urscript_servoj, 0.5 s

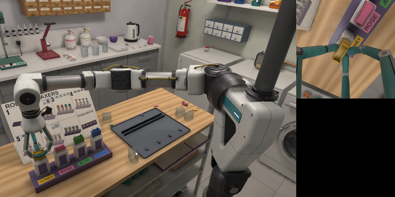R joints 80 23 -69 46 -112 94 77, 722 -177 152, 5 -4 -100, -55 83 -6, 13, tips 0 -22 198, 6 5 197, -8 5 196. Torso joints 437. Base. Camera 395 517 811, -13 -86 -49, -99 11 6
servoj([1.4018, 0.3950, -1.2027, 0.8101, -1.9585, 1.6333, 1.3469])
rq_move(236)
set_thumb([0.000, -0.022, 0.198])
set_index([0.006, 0.005, 0.197])
set_middle([-0.008, 0.005, 0.196])
set_torso([0.437])
set_base([0.000, 0.000, 0.0000])

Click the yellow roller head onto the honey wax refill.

servoj([1.3910, 0.3914, -1.2052, 0.7990, -1.9602, 1.6221, 1.3416])
rq_move(238)
set_thumb([0.000, 0.006, 0.188])
set_index([-0.003, -0.016, 0.189])
set_middle([0.000, -0.014, 0.190])
set_base([0.000, 0.000, 0.0004])
